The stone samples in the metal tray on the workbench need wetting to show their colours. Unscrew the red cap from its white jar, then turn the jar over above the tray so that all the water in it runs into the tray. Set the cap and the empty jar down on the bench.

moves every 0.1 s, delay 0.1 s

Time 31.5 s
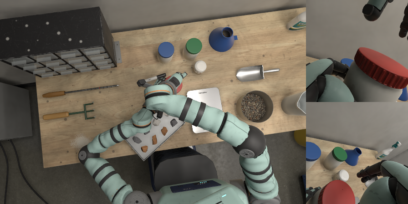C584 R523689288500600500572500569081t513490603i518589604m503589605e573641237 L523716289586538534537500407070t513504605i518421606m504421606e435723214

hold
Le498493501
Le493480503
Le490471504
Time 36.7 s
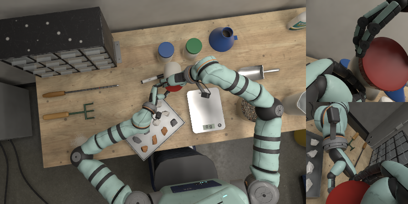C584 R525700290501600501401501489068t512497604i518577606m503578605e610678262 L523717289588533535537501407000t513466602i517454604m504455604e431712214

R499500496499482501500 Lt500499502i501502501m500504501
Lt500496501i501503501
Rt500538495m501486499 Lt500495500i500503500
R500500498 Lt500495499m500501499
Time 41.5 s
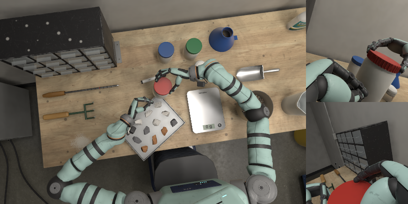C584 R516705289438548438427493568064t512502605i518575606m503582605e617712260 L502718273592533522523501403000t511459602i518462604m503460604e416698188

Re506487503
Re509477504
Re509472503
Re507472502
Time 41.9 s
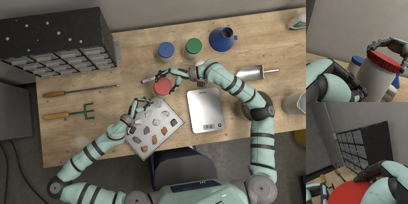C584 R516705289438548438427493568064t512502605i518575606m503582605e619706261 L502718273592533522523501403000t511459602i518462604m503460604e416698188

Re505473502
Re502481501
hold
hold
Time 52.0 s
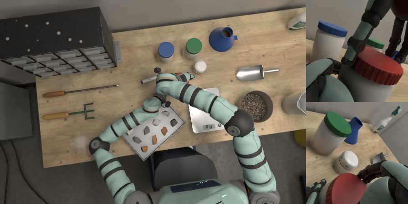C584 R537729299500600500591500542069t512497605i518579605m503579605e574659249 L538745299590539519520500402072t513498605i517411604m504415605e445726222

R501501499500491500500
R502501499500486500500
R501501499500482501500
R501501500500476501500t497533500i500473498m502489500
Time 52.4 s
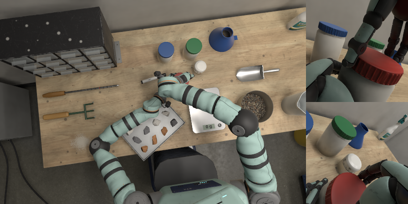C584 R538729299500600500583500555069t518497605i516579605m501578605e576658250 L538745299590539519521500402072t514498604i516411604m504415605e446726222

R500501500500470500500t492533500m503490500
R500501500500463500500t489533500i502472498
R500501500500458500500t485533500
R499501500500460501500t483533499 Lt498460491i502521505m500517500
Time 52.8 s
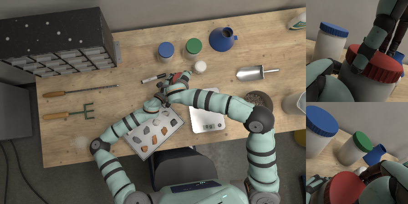C584 R538729299501600500544499590069t519497605i515579605m501577605e591655253 L538745299590539521522500403072t515497605i516411604m504415605e446727222

R500501499500463501500
R501501499499459500500
R501501499499453500500t501533500i500474498m501488499
R502501499499451501500t504533501 L502499499500501501500
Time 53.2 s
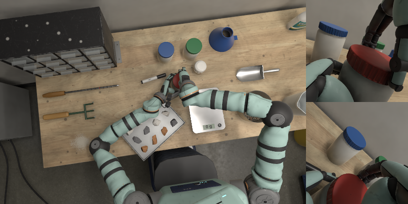C584 R537729300501600500484500599069t505496604i519578605m504579605e609660257 L538745299590539519521500402073t513499604i517409603m504416605e446726222

R503501499499450501500t506533501
R502502499499450501500t507533501i498475498
R501502499499450500500 L501499499
R501502499499450500500t506534501m500489500 Lt501458491i501521504m500515499
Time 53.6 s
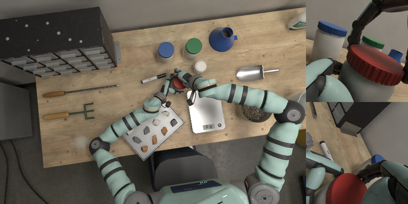C584 R538729300501600500427500569069t508496605i519578605m504578605e622669258 L538745299590539519521500402073t513499604i517409604m504416605e445726222

R501502500499451501500
R501502500499458501500
R501502499499468500500
R500502499500482500500 Li500515504m500516500
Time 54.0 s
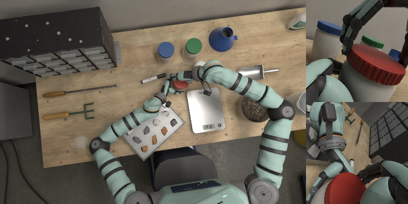C584 R538729300499600500400499509069t512496605i519578605m503578606e624683261 L539745299590539519520500402071t513499604i518414605m504416605e446726223

R500502499500493500500
hold
hold
Rt501525502i499480500m500493500
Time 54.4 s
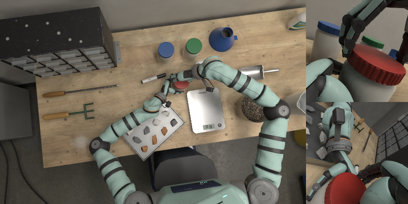C584 R537729300499600500400499499069t512496605i519578605m503578606e621686261 L539745299590539519521500402074t513499604i518409604m504417606e446726223

Rt500508502i499493501m500497500 Lm500515499
Rt500499500i500501500m500501500
Ri500501500
Rt500501500i500502500m500502500
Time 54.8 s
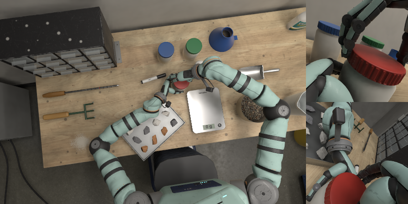C584 R537729300499600500400499499075t513492604i518580605m503579606e621686262 L539745299590539519520500402073t513499604i518409604m504417606e446726223

Rt499500500i500502500m500502500
Rt500499500i500506500m500508500 Lt502457491i500518504m499514499
Rt500497499m500509500
Ri500506499
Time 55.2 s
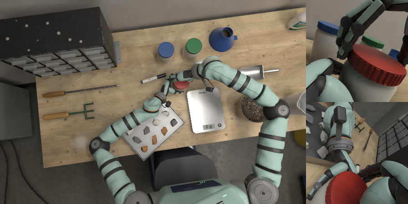C584 R538730300500600500400500499081t513491604i519587605m503586606e621686262 L539745299590539519520500402074t513500604i518409603m504417605e445726223

Rt500498499
Rt500499500
Ri499500500
hold
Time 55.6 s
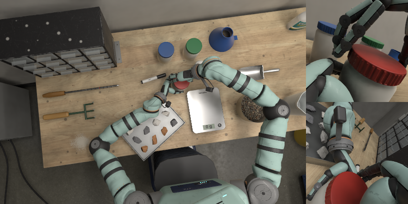C584 R537730300499600500400499499081t513489603i519589604m503589606e621686262 L538745299590539519520500402074t513500604i518409603m504417605e445726223

hold
Li499517505m500513500
hold
R501498499500502500500
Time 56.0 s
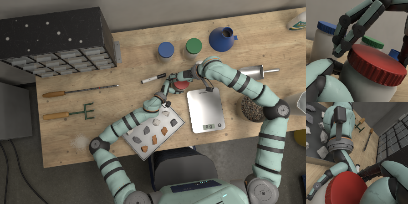C584 R537730300499600500400499499081t513489603i518589604m503589606e621686262 L539745299590539519520500402073t513499604i518410604m504417606e445726223

R501498499500512500500
R501498498500524499500e508482496 Lm500516499
R501498498500536499500
R501498498500544500500
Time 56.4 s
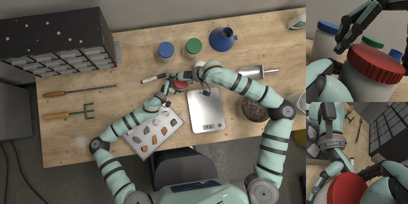C584 R538730300501600500405501532081t513489603i518589604m503589606e624678260 L539745299590539519520500402073t513498604i517408603m504416605e446725222

R501498498500547501500
R501497498500547500500
R500497498501548500500
R500498499501548499500
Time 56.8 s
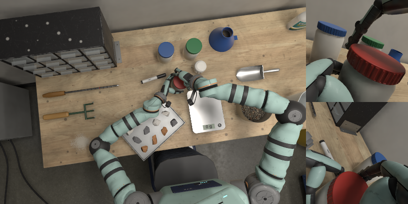C584 R538729299500600499450500587081t513489603i518589604m503589606e619664257 L539745299590539519520500402073t513498604i517408603m504416605e446726222

R500498500501548499500e457478496
R500498499500548499500
R500498499500548499500
R500498499501548499500
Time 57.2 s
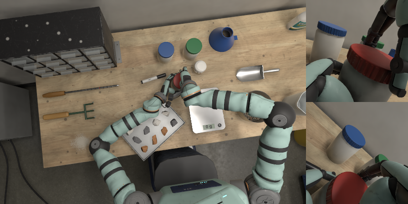C584 R538729299499600499520501598081t513489603i518589604m503589606e600655255 L538745299590539518520500402073t513498604i517409603m504416605e446726223

R500498498501548499500 Li500516504
R500498498500547499500
R500498498499540499500
R499498498499531499500t500503501i500497501m500498500
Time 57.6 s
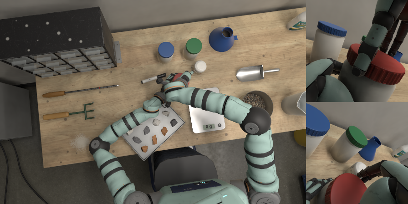C584 R538729299499600500573500568081t513489603i518589604m503589606e584654251 L538745299590539519520500402072t513498604i517411604m504416605e446726223

R500499498500517499500t500508501i500492501m500492499
R501499498t500511501i500489501m500489500
Rt500510501i500488500m500489500 Lt501459491m499518499
Rt500502500i500501500m501500500
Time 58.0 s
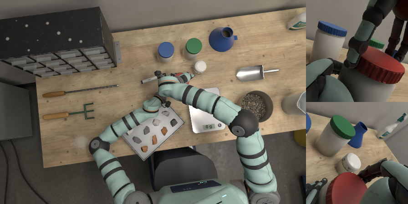C584 R538729299500600500586500551072t513496604i518581605m503581605e576657249 L538745299590539519520500402072t513497604i517410604m504415605e446726223

Rt500514502i500494501m500498500
Rt501529501i500484502m500493500
Rt501537498i499476500m500488499
R501499499500498500500
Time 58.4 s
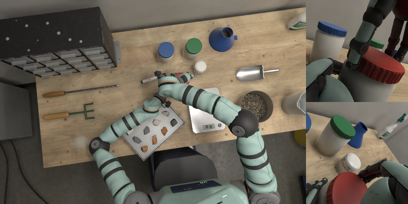C584 R538729299500600500586500551069t513499605i518581606m503580605e576657249 L538745299590539519520500402071t513497604i517410604m503415605e446726222

R502499499500488500500t501536496i499475499m501487499
R502498499500476500500
R502499499500464500500
R501499499500456501500
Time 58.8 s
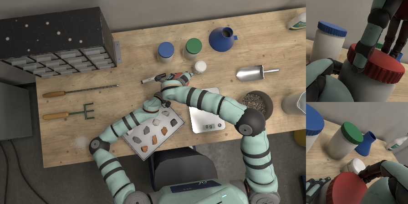C584 R538729299501600500564499577068t513499605i518580605m503580605e584654251 L538745299590539519520500402071t514497604i517410604m503415605e446726223

R501499499500453501500
R502499499499452500500
R501499499499451500500
R501499499499452501500e548519508 Li501515504m501519500
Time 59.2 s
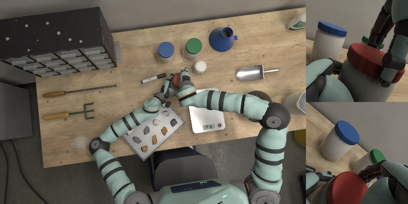C584 R538729299501600500498500600068t513500605i517580605m503580605e605657256 L538745299590539519520500402071t514496605i517410603m503415605e445726222

R501499498499452501500
R501500498499451501500
R501500498499451501500
R501500499499452501500
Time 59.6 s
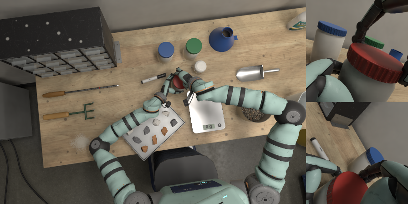C584 R538729299501600501432500573068t513500605i517581605m503581605e622667258 L539745299590539519520500402071t513497604i518411604m504415605e446726222

R501500499499452501500
R500500499499453500500
R500500499499460500500
R500500498499469501500
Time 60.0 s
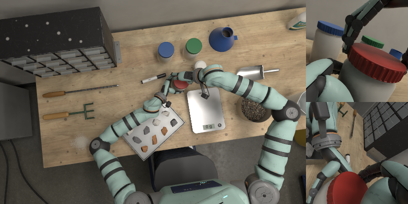C584 R538729300501600501401500515068t512500605i518581605m503581605e624681260 L539745299590539519520500402071t513497604i518411604m504415605e446726222

R500498498499482501500
R500495498
R500492498
R501491498t503534497
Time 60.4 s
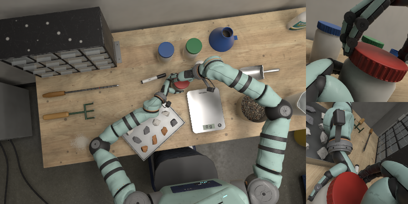C584 R538728300500600500400500499068t511500605i518580605m503581605e622684261 L539745299590539519520500402071t513497605i518410604m504415605e446725222

hold
R500497499
L500499499
hold
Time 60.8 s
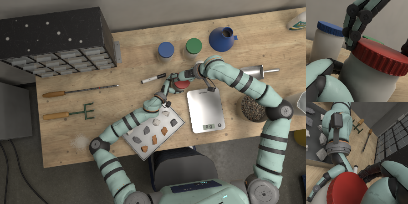C584 R538726300500600500400500499068t512500605i518580605m503580605e622683261 L539745299590539519520500402071t513497604i518411604m504415605e446726222

hold
hold
R500499499
Rt504534497
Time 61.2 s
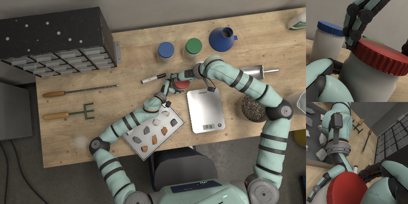C584 R538726300500600500400500499068t512500605i518580605m503580605e622683261 L539745299590539519520500402071t513497604i518410604m504415605e446725222

hold
hold
R500491499
R502484499500501500500
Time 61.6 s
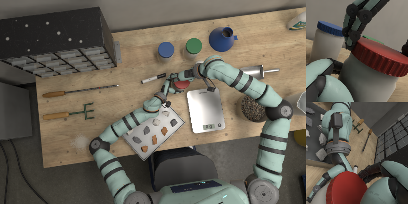C584 R538725300500600500400500499068t514500605i518580605m503580605e622682261 L539745299590539519520500402071t513496605i518410604m504415605e446725222

R512482503500506500500
R524483507500512500500
R536490510500518500500e527487490
R544496513500522500500 L501497499
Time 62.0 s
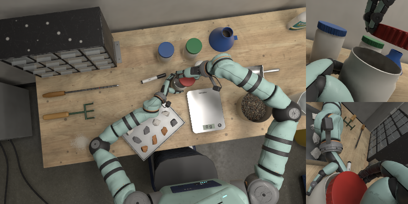C584 R545719302500600500401500512068t514500605i518580605m503580605e626679259 L538745299590539519520500402071t513497604i518410604m504415605e446725222

R547498515500524500500t501534497i499475500 L500491499
R547498515500524499500 L499482499
R546498514500524499500 L496470495t504459491i499515504m499520500
R546498514500524500500 L492463490501502501500e485469502
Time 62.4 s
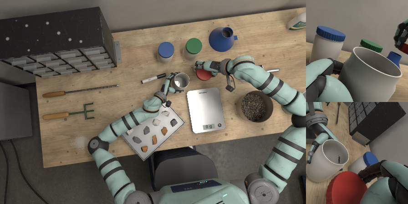C584 R566719309500600500412500547068t514500605i518580605m503580605e641674252 L538740299590539519520500402071t511496604i518410604m504415605e445723223

R546498514500524500500 L484469484503507502500
R544497514500523499500 L478481479505512503500
R534498511500518499500 L474490476506516504500
R523498507500512500500t500534497e505495494 L473495475507519504500
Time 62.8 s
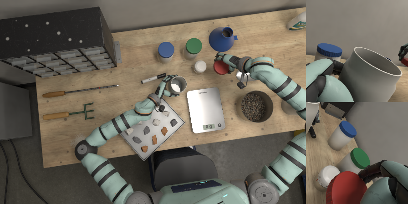C584 R587719316500600500435500576068t514500605i518580606m503580605e652671244 L529729290590543507505507400072t512497605i518409604m503415606e433705219

R511498503500507500500 L472497474508520505500
R503499500 L471497474508519505500
L471497474507519505500
L473497473507520505500e497465490
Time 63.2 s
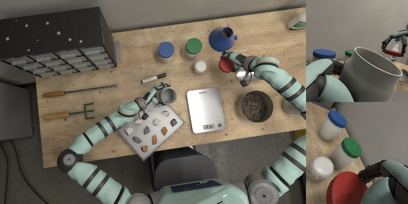C584 R590719317500600500440500580068t513500605i518580606m503580605e652670243 L517729278586549488476518405071t513497605i517410604m503415606e427684213

R500498498 L473497474507520505500
L475498476507519506500
L482496484511515506500
L489497493514512506500
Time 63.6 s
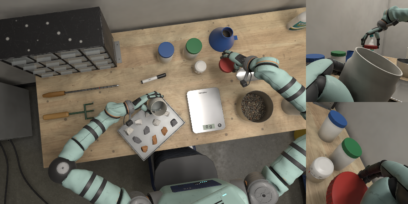C584 R590719317500600500440500580068t513500605i518580606m503580605e653670243 L508728269578557474454525415071t513496605i517409604m503415606e426678208

L495497500516510506500
L500496503518508506500
L502497503519507506500
L502498503519507505500
